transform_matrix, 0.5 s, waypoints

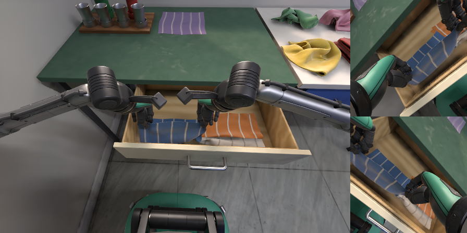R 414 -77 755, -31 0 -95, 94 17 -31, 0, tips 15 46 122, 21 55 126, 4 52 124, -13 49 122, -27 51 110. L 408 113 746, -31 0 -95, -94 18 31, 0, tips 16 -48 121, 22 -57 125, 4 -55 124, -12 -52 122, -28 -54 110. Base. Camera 198 3 1152, 52 3 -85, 4 -100 -1
right matrix: -0.164 0.936 -0.310 0.414 0.985 0.171 -0.004 -0.077 0.049 -0.306 -0.951 0.755; gripper: 0.000; thumb: 0.015 0.046 0.122; index: 0.021 0.055 0.126; middle: 0.004 0.052 0.124; ring: -0.013 0.049 0.122; little: -0.027 0.051 0.110
left matrix: -0.172 -0.935 -0.310 0.408 -0.984 0.180 0.003 0.113 0.053 0.305 -0.951 0.746; gripper: 0.000; thumb: 0.016 -0.048 0.121; index: 0.022 -0.057 0.125; middle: 0.004 -0.055 0.124; ring: -0.012 -0.052 0.122; little: -0.028 -0.054 0.110
base: 0.000 0.000 0.000

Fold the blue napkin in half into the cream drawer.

right matrix: -0.167 0.947 -0.276 0.441 0.985 0.173 -0.003 -0.079 0.045 -0.272 -0.961 0.725; thumb: 0.018 0.060 0.115; index: 0.020 0.042 0.120; middle: 0.004 0.049 0.122
left matrix: -0.174 -0.945 -0.278 0.433 -0.984 0.180 0.004 0.114 0.046 0.274 -0.960 0.712; thumb: 0.017 -0.060 0.116; index: 0.021 -0.045 0.121; middle: 0.005 -0.051 0.123
